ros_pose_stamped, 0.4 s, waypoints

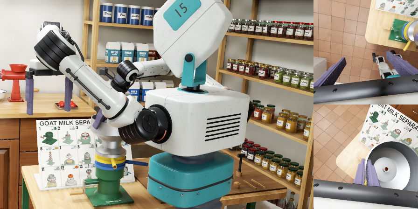R 454 86 1122, 49 10 -87, 19 -98 0, 6. L 426 310 1208, 0 0 -100, 0 -100 0, 128. Base. Camera -799 1010 1530, 70 -69 -20, -69 -72 8
right_pose: {position: {x: 0.4541, y: 0.0859, z: 1.1216}, orientation: {x: -0.962, y: -0.091, z: -0.255, w: 0.026}}
right_gripper: {position: 0.0057}
left_pose: {position: {x: 0.4258, y: 0.3102, z: 1.2081}, orientation: {x: 1.000, y: 0.000, z: 0.000, w: 0.000}}
left_gripper: {position: 0.1280}
base: {forward: 0.0000, left: 0.0000, turn_left: 0.000}

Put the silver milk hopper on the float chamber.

right_pose: {position: {x: 0.4557, y: 0.0841, z: 1.1217}, orientation: {x: -0.961, y: -0.091, z: -0.259, w: 0.023}}
right_gripper: {position: 0.0257}
left_pose: {position: {x: 0.4258, y: 0.3101, z: 1.2083}, orientation: {x: 1.000, y: 0.000, z: 0.000, w: 0.000}}
